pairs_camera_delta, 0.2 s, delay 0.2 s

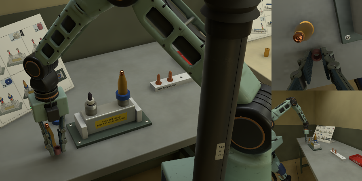R -234 165 1088, 2 84 55, 91 -25 34, 20. Base. Camera 775, -2 -83 -55

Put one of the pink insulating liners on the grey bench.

position x=+0 y=+11 z=+7 rotation rx=-0.1 ry=+0.0 rz=-0.1 grip=-9 | base forward=+0 left=+0 turn_left=+0.0
